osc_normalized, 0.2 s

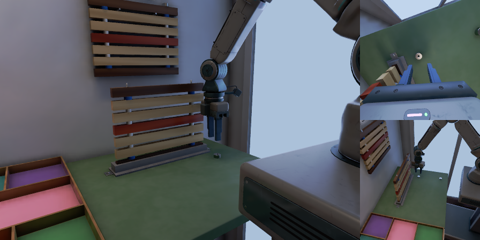R 554 -10 85, -1 -3 -100, -99 11 0, 38. Base. Camera -103 461 315, 87 -45 -21, -46 -89 -1

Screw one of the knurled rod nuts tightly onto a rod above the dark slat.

[0.007, -0.066, -0.103, 0.029, 0.007, 0.217, 0.30, 0.000, 0.000, 0.000]
